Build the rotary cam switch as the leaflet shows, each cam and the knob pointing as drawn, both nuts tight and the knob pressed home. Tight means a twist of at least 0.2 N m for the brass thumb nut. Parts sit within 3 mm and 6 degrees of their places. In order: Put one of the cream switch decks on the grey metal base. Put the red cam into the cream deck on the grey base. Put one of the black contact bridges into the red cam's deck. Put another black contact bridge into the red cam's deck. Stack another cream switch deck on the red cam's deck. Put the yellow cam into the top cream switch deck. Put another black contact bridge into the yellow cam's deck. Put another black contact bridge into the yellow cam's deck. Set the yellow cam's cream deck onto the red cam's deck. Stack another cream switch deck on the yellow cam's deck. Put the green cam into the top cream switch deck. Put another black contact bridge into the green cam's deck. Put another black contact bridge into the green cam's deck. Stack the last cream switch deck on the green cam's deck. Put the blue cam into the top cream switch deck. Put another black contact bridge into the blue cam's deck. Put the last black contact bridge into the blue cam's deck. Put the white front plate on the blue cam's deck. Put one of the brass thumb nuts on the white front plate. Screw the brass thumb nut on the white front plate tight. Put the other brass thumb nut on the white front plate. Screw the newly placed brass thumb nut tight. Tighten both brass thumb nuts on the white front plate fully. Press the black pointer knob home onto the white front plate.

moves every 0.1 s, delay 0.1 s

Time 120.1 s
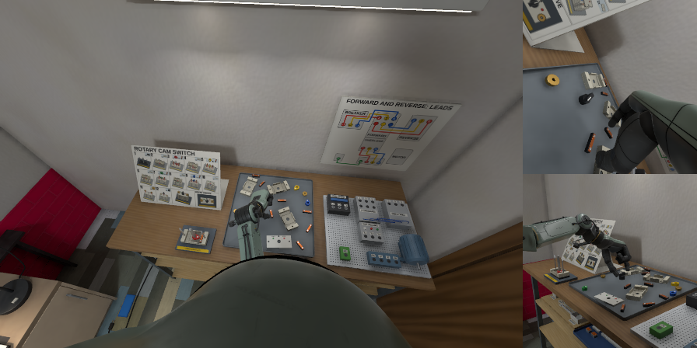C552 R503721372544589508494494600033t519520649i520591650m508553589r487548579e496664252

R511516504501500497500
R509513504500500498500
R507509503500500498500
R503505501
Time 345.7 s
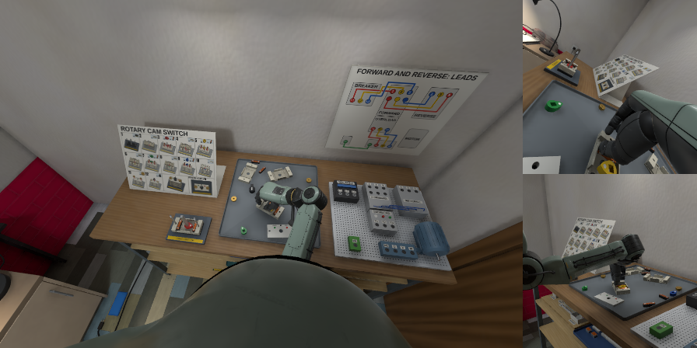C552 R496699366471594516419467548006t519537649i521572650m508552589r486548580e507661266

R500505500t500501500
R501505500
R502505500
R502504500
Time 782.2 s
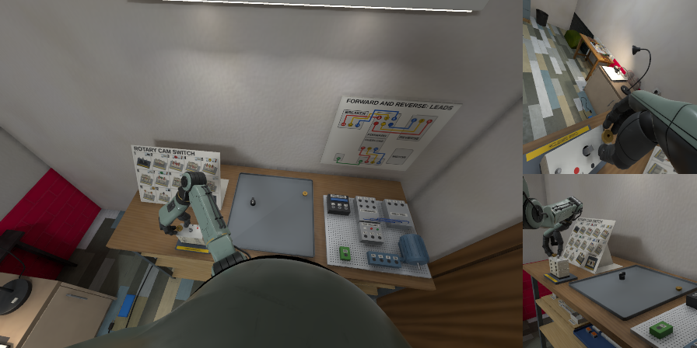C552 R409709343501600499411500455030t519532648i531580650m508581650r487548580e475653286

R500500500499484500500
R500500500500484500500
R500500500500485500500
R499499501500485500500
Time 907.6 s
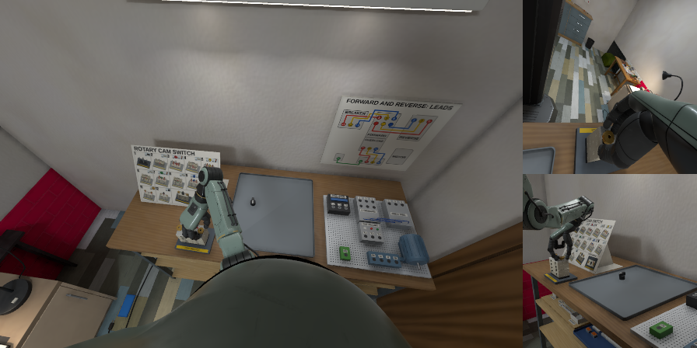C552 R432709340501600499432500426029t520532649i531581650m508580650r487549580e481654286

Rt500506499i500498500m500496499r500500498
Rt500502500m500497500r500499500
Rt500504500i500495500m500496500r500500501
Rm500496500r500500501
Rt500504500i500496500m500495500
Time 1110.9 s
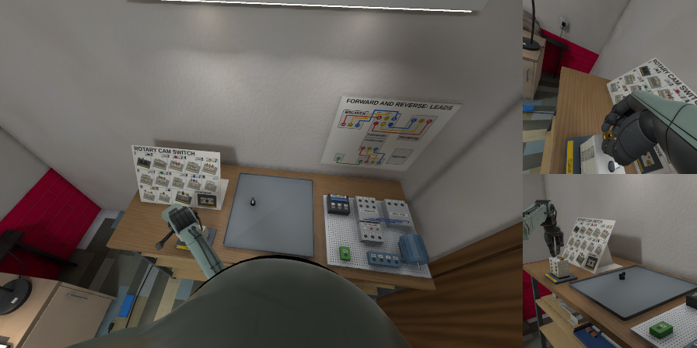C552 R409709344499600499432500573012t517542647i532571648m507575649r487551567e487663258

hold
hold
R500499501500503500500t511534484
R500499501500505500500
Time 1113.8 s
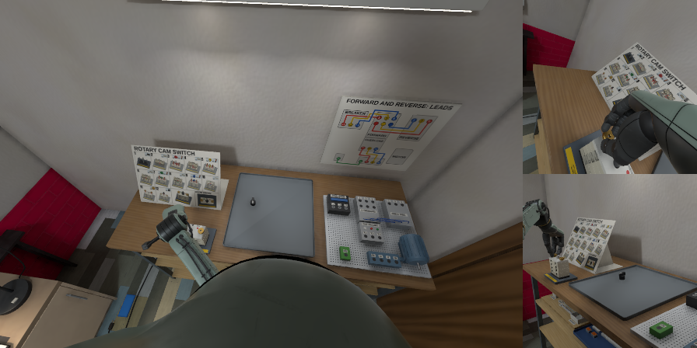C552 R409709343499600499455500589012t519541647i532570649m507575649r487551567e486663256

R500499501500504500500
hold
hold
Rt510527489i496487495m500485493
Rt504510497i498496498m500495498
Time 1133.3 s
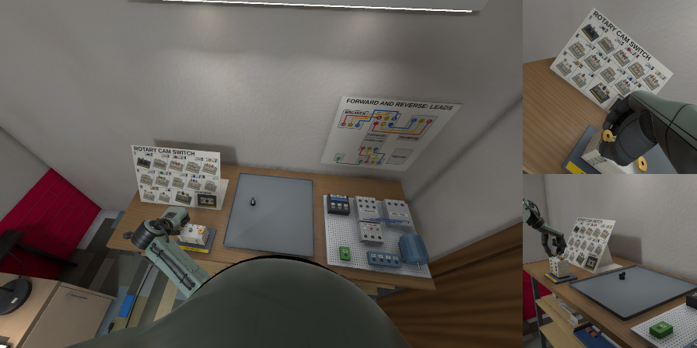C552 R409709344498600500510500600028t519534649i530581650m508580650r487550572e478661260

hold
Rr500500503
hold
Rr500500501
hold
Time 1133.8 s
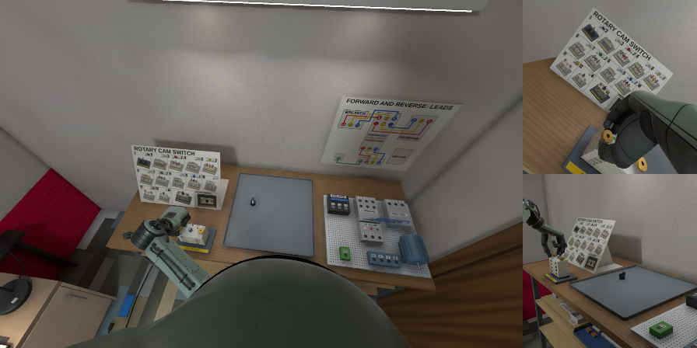C552 R409709344498600500510500600030t519532649i531581650m508581650r487548579e478661260

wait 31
Rt500502500i500499500m500499500
R500501500t501508498i500496499m500497499r500500499
Rt500503500i500497500m500497500r500500501
Rt500504500i500495500m500496500
Rm500496501r500500501
Rt500503500i500495500m500496500
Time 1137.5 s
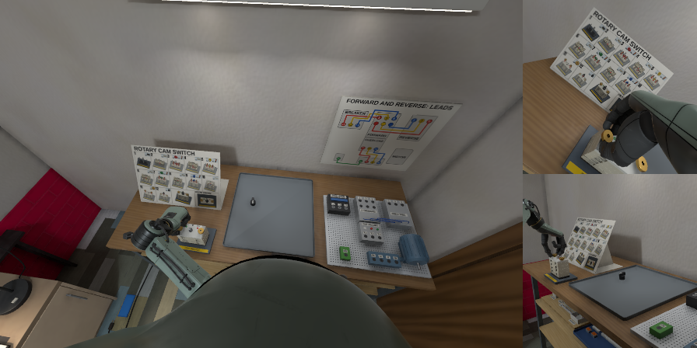C552 R409709344498600500510500600022t520537649i531577650m508577650r487548580e478661260

Rt500504500i500495500m500495500
Rt500504500i500494500m500494500
Rt500505499i499496499m500497499r500500499
Rt502521493i498489496m500490495r500500497
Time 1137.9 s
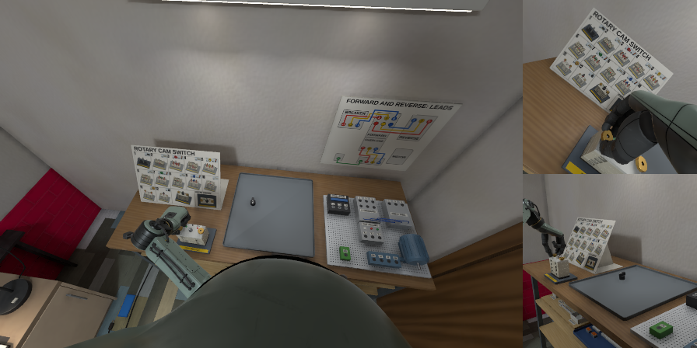C552 R409709344498600500510500600013t520540649i531572650m508572650r487548580e478661260

Rt504535485i497482493m499484492r500500496
Rt504532486
Rt503527489i497485495m500488495r500500496
Rt503529487i496485494m500488494
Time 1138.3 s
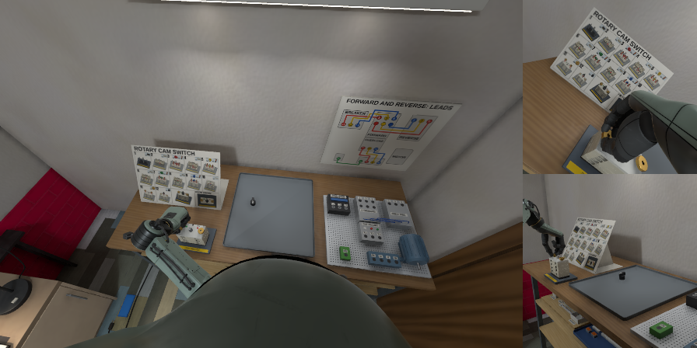C552 R409709344498600500510500600005t520545647i532569649m507568648r487548576e478661260

Rr500500497
R500500501500502500500t502525490i497487495m500489495r500501497
R500500500500505499500t503529488i497485494m500488494r500501497
R500500500500506499500t504532485i497483493m500486493r500501497
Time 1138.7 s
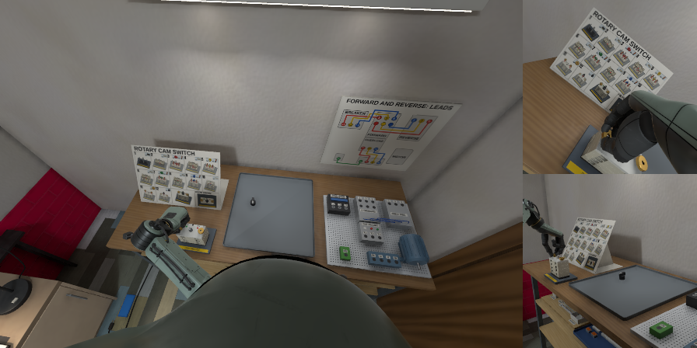C552 R409709344498600500511500599005t520544648i531569650m507568648r487548573e478661260

R500500501500506500500i497484493r500501497
R500500501500506500500t504527489i497487495m500488495r500501497
R500500501500506500500t505531486i496486494m499486493r500501498
R500500501500506500500t506534484i496484494m499484492r500502499
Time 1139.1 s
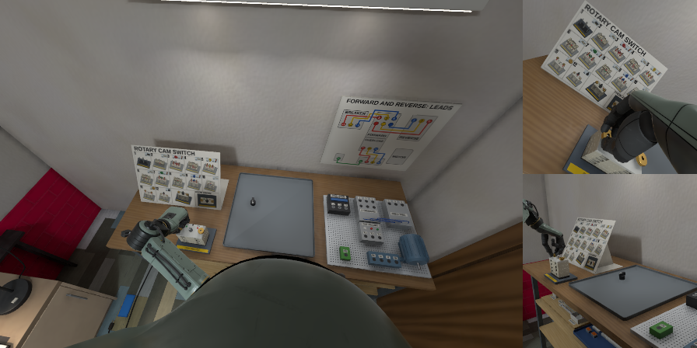C552 R409709344499600500521500598005t519544648i532568649m508569649r487550568e475660261

R500500501500506500500t507536483i496483493m499482491
hold
Rt508536482
hold
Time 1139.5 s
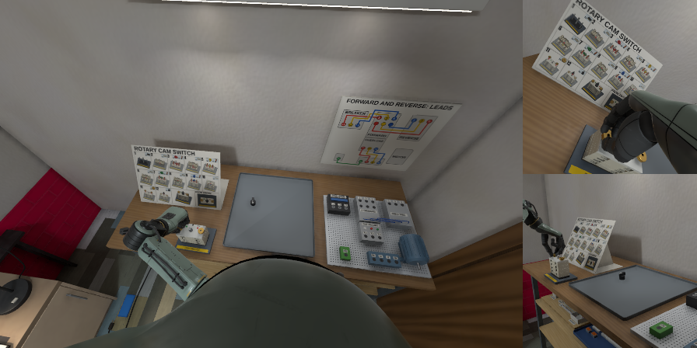C552 R409709344499600501527500596005t518545648i532567649m508569649r487552568e474660262

hold
R500500501500503500500
R500500501500505500500
R500500501500506500500
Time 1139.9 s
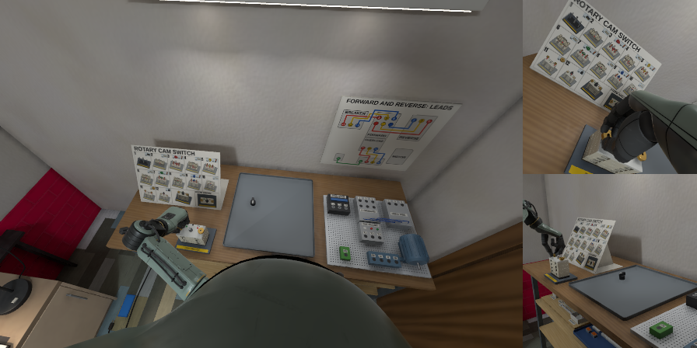C552 R409709344499600501529500596004t518545647i532567649m508569649r487552568e473660262

R500500501500506500500t510536482m499481490
R500500500500506500500
R500500500499507501500
R500500501499507501500
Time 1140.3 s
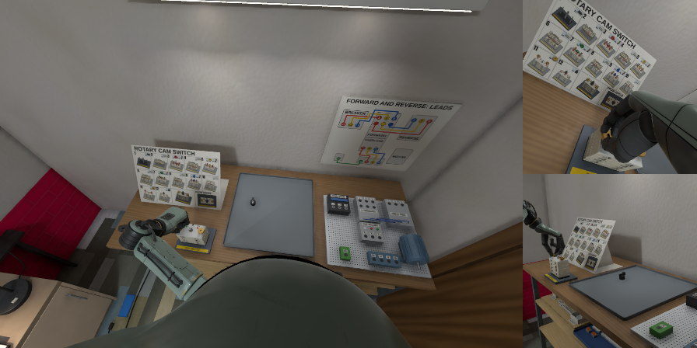C552 R409709343499600500539500592005t517545647i532566649m510570649r487552568e471659263

R500500501500505500500t511536482i495485493m497479488
R500500500500503500500
Rt513536482m496478488
hold
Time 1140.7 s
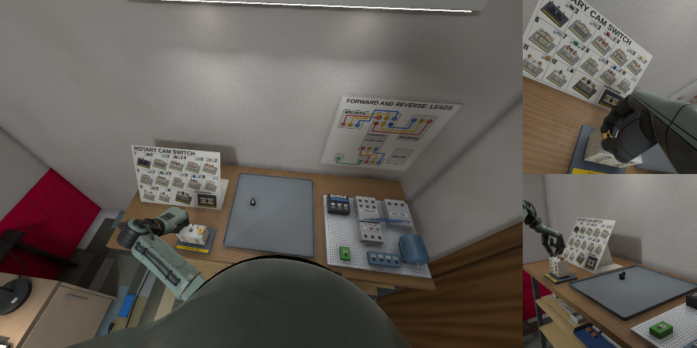C552 R409709344499600501543500590005t517545647i532567649m512571649r487552568e470658264

hold
R501500501500503500500t514536482
R501500501500506500500
R501500500500507500500
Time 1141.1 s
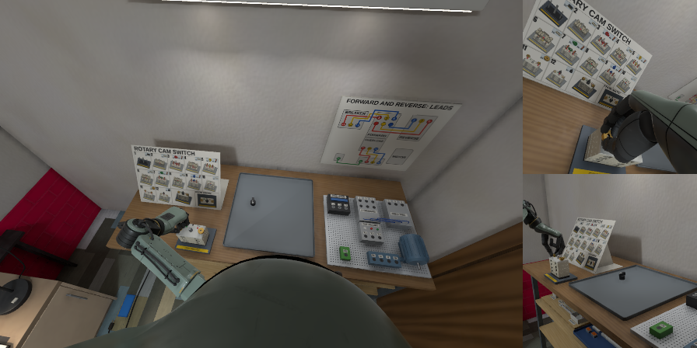C552 R409709344499600501546500589005t516545647i532566649m509571649r487552568e469658265

R501500500500508500500t516537482
R501500500500508500500
R501500500499506500500
R501500500499504500500t518537481i496487494
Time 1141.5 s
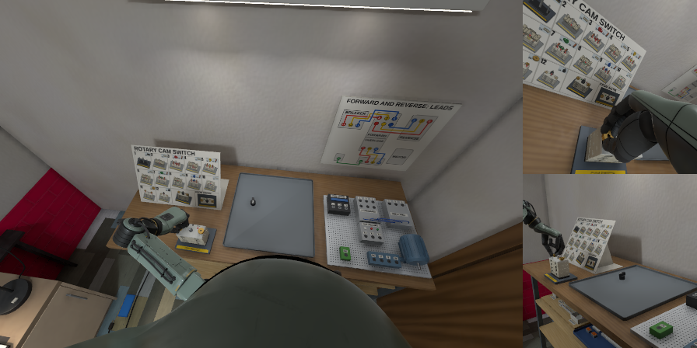C552 R409709343499600501554500584005t515545647i532566649m509572649r487552568e467657266

hold
Rt519537481m497476487
hold
Rt516528488i497490496m498481491
Rt506510497i499497499m499493498
Rt500499500i500501500m499500500
Rm499500500
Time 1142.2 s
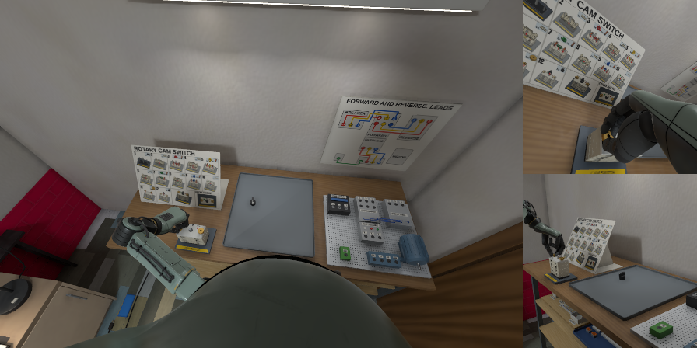C552 R409709344499600501554500584006t515544647i532566649m510572650r487552568e466657266

Rt501500500i500501500m500501500
R501500500500501500500t501500500i500501500
Rt501498500i499503500m500502500r500500501
Rt503493500i500507500m500506499r500498504
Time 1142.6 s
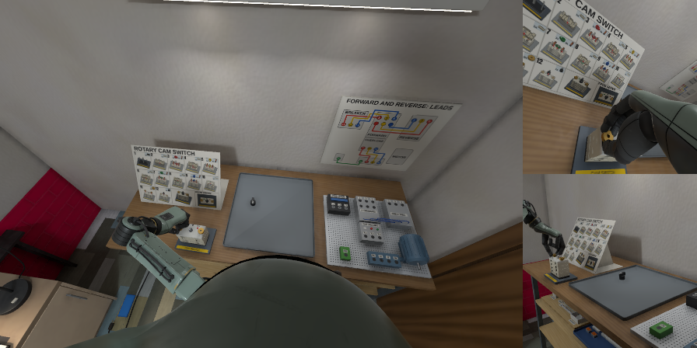C552 R409709344499600501555500583012t514541648i533569649m509574650r487552568e466657266

Rt504490500i499512500m499509499r500497507
Rt504492501i498512500m499506500r500497508
Ri498507501m499502501r500499506
Ri499501501r500500505
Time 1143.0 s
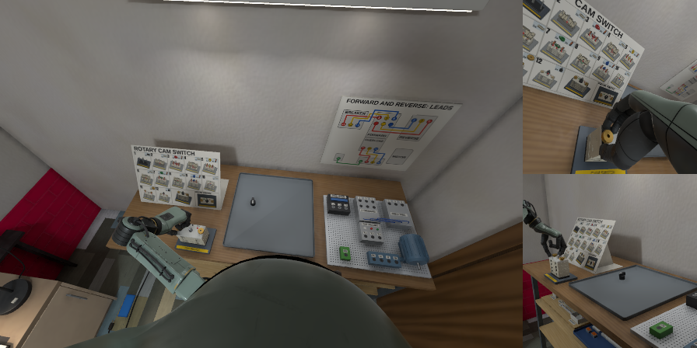C552 R409709344499600500556500583031t519532648i531582649m508582650r487549576e466657266

Rr500500503
hold
hold
R500495499
R500490499t501499500i500501500m500501500
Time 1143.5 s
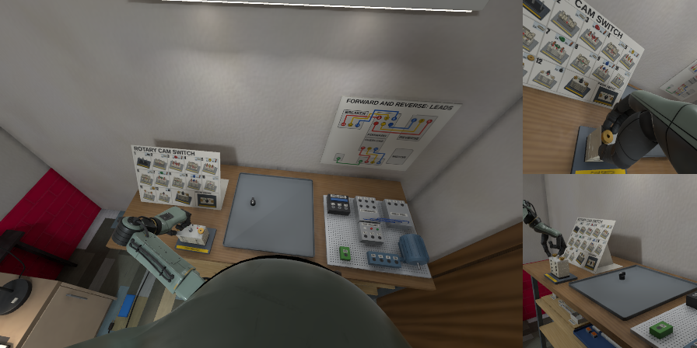C552 R409709344499600501556500583031t519532649i531581650m508581650r487549579e466657266

R501487500
R505486499
R513489498500498500500
R522495497500497500500
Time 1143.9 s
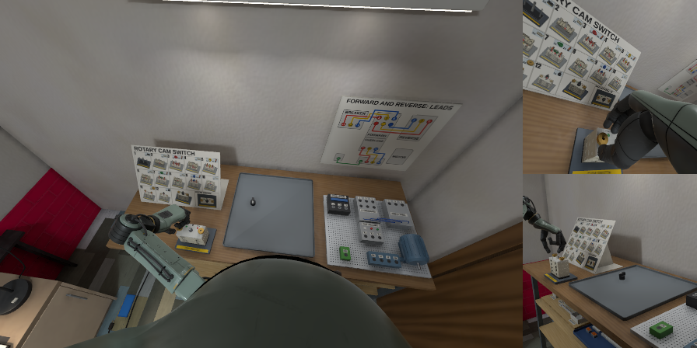C552 R410704343499600501555500583032t520531649i531582650m508582650r487549579e466657266

R528499496500496500500
R531500495500496500500
R531500495500496500500
R528500495500497499500
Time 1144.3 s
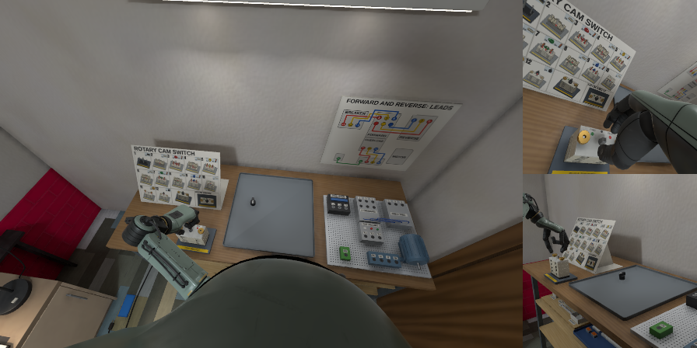C552 R421702342498600501551500586032t520531649i531582650m508582650r487549579e476661261

R522502496500498499500
R514504498500498500500
R508506499
R504507499
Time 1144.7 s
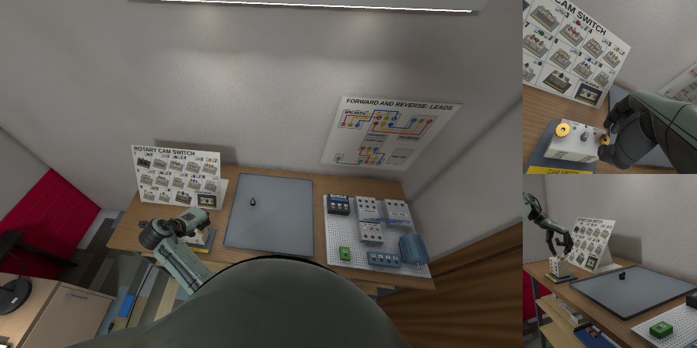C552 R431703340498600500547500588032t520531649i531582650m508582650r487549579e484663256

R502509499
R501510500
R500509500
R500508500
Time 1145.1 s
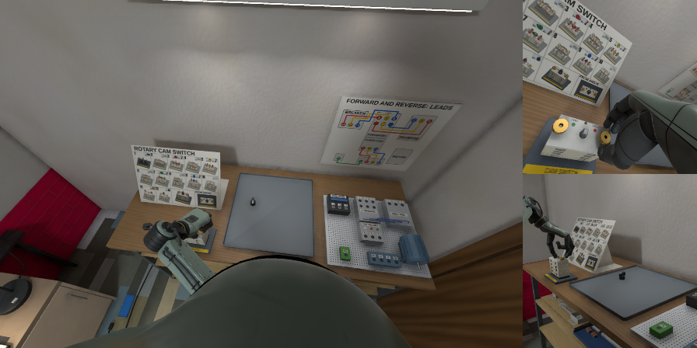C552 R432707340498600500547500588032t520531649i531582650m508582650r487549579e486663255

R500505500
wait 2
Rt500501500i500499500m500499500
R499500501t500507499i500496499m500496499r500500499
Rt500501500i500498500m500498500r500500501
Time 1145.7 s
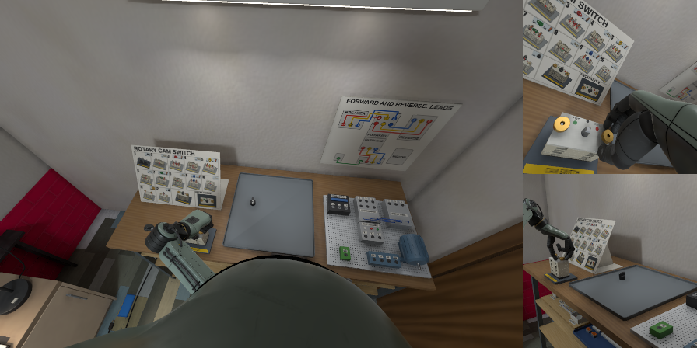C552 R432709340498600500547500588032t520531649i531582650m508582650r487549579e486663254

Rt500503500i500496500m500496500
Rt500503500i500497500m500496500r500500501
Rt500503500i500495500m500495500
Rt500503500i500495500m500495500
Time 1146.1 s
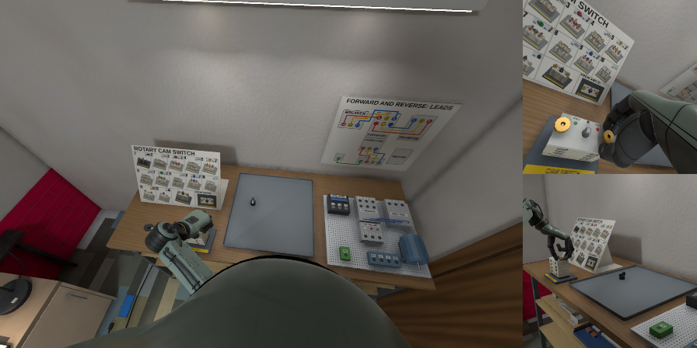C552 R432709340498600500547500588024t520534648i531577650m508578650r487549580e485663255

Rt500503500i500496500m500500499
Rt500503500i500499500m500501499
Rt500504500i500501500
Rt501512497i499493498m500492498r500500498
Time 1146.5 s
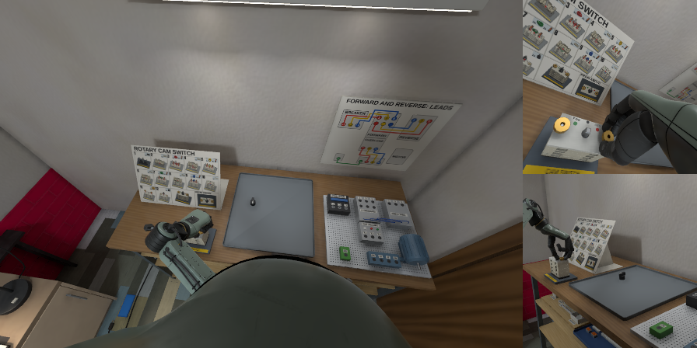C552 R432709340498600500547500588018t520538648i531574650m508577649r487549580e485663255

Rt502526490i498485495m499484495r500500496
Rt503531487i497482494m499482493
Rt503530486r500500496
Rt503532486i497483494m499482492r500500497
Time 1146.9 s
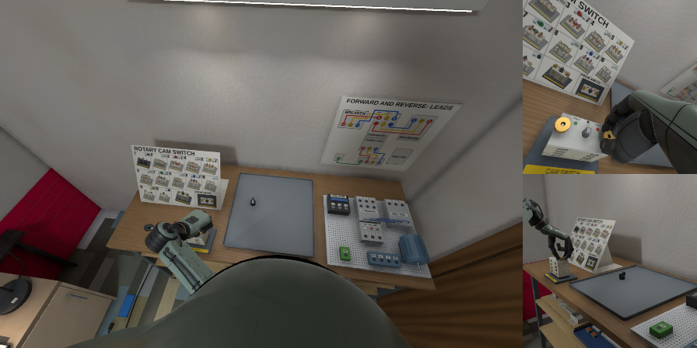C552 R432709340498600500547500588012t520542648i531571649m508574649r487549577e485663254

Rt503533485m499481492r500500497
Ri497483493r500500497
Rt504535483i497482492m498480491r500501497
Rt504536483r500501497
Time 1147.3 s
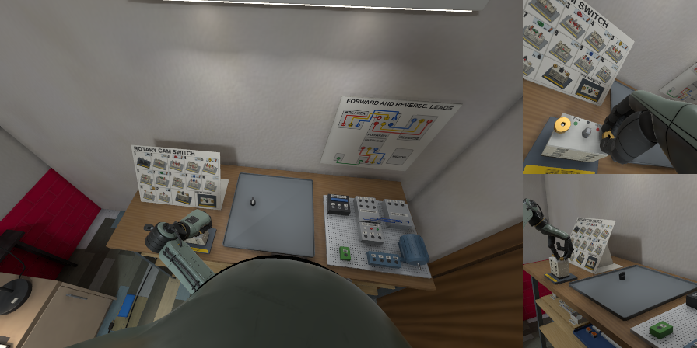C552 R432709340498600501547500588011t521542648i530570650m509574650r487549572e485663254

Rr500501497
Rt503535483i497483493r500501497
hold
Ri497486495m500479490r500502499
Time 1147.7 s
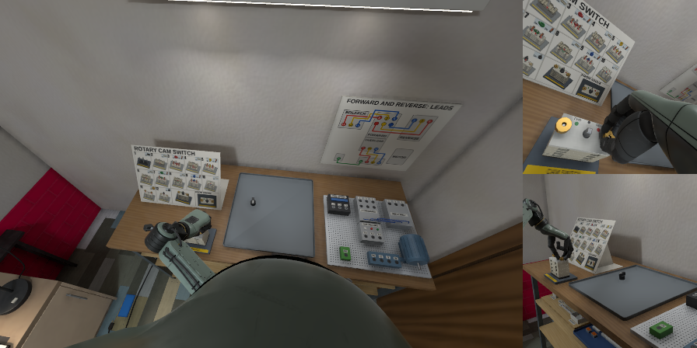C552 R432709340498600501546500589009t521543647i531567648m506574650r487550569e486663254

hold
hold
hold
hold
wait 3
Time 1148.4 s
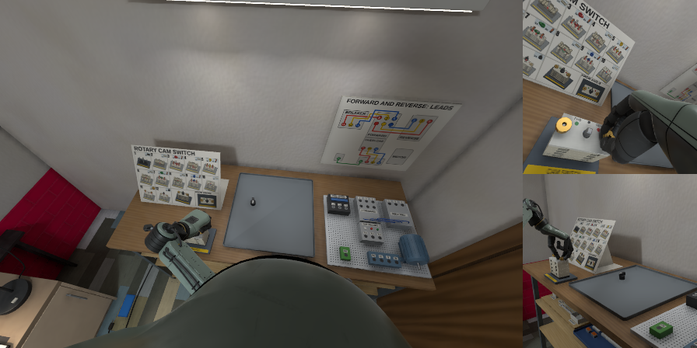C552 R432709340498600501546500589008t521543647i532566649m506574650r487552568e486663254

Rt502534484i496488495m501478489
hold
hold
hold
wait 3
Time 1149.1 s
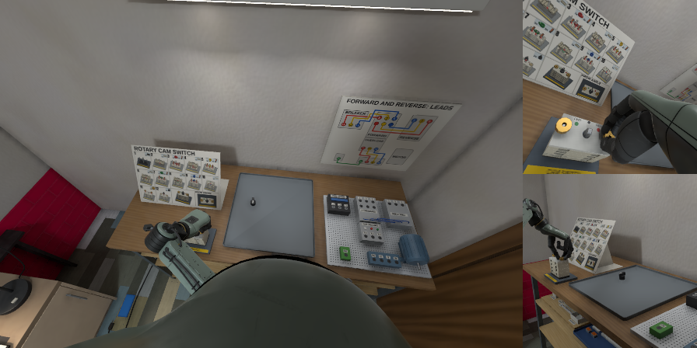C552 R432709340498600501546500589009t521543647i531567649m509575650r487552568e486663254

hold
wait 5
R503500499500502500500
R503500499500504500500
R503500499499506499500
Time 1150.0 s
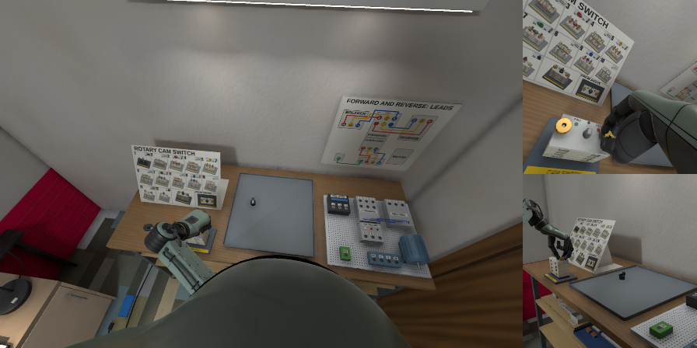C552 R432709340498600501548500588009t520543647i531566649m509575650r487552568e486663255

R503500499499507499500
R503500499500507500500
R504500499500507500500i497489495m498476488
R504500499499507500500
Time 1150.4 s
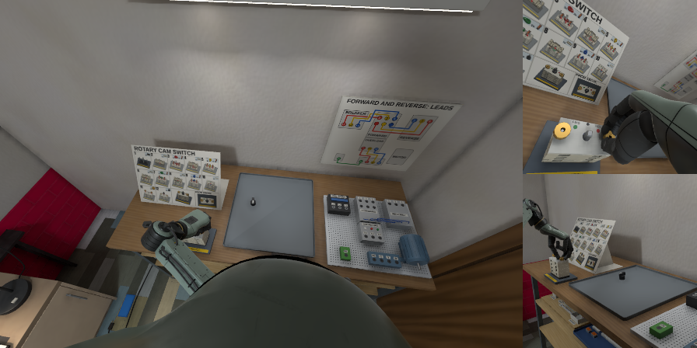C552 R432709340499600501556500583009t519543647i531566649m509576650r487552568e484663256

R504500499499506500500
Rt505534484i498490496m495474487
hold
Ri499492497r500500499
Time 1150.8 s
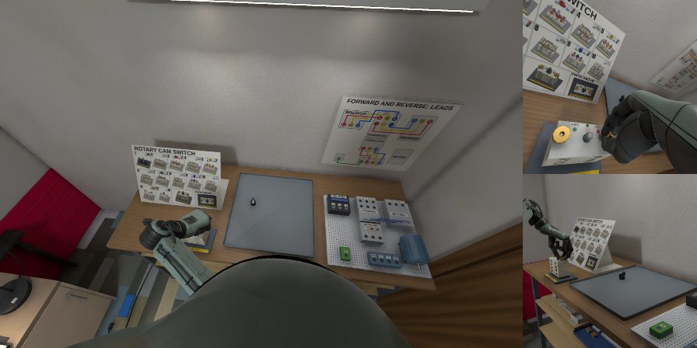C552 R432709340499600501560500580005t519545647i530562647m505574649r487552568e482662257

hold
Ri497490496
hold
hold
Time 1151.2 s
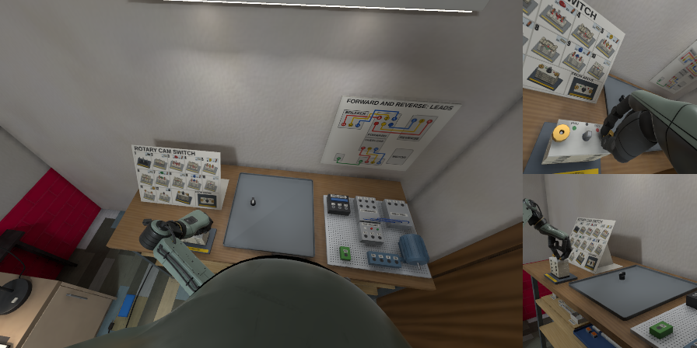C552 R432709340498600501560500580001t520546647i531563648m501569648r487552567e482662257

Rt502533484m506479488
hold
hold
hold
Rt501532485i496489495
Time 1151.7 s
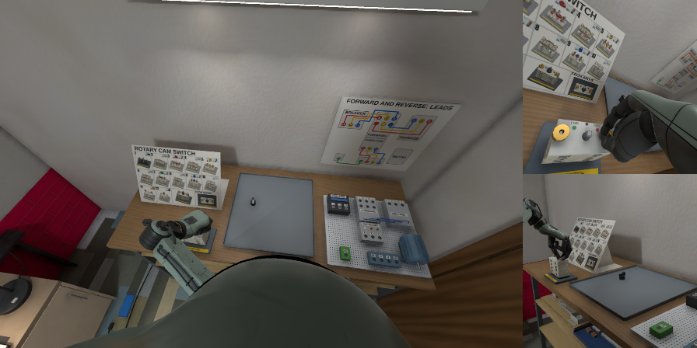C552 R432709340498600501560500580001t520547647i531564648m503571649r487552567e482662258

hold
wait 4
Rt500531485i496488495m503476487
hold
hold
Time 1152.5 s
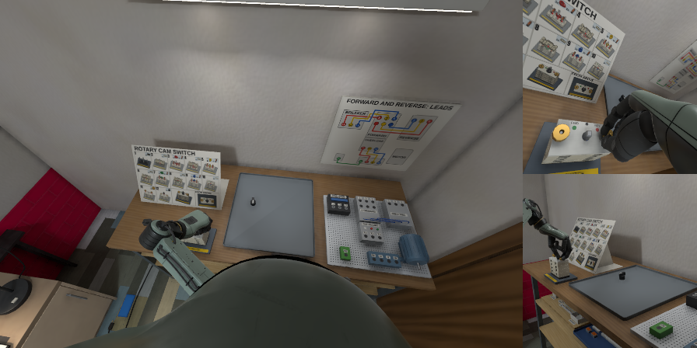C552 R432709340498600501560500580002t520547647i531564648m504571649r487552567e482662258

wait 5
R503501502500501500500
Rt499531485i496488494m501475486
hold
hold
hold
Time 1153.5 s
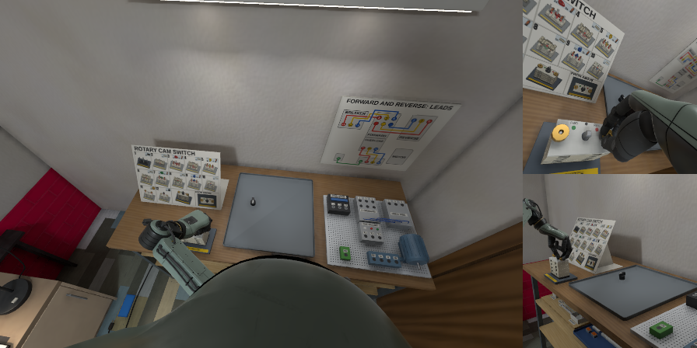C552 R432709340499600501561500580002t520547647i532563648m506572649r487552567e482662258

hold
hold
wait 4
Rt497531485i495487494m500476486
hold
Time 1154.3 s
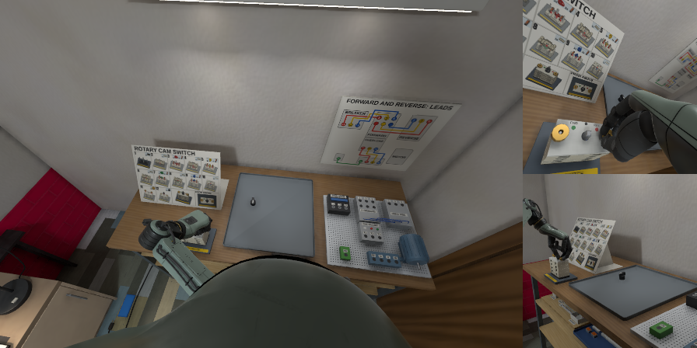C552 R432709340499600501561500579002t520547647i532563648m506572649r487552567e482662258

hold
Ri495488494m499475487
hold
hold
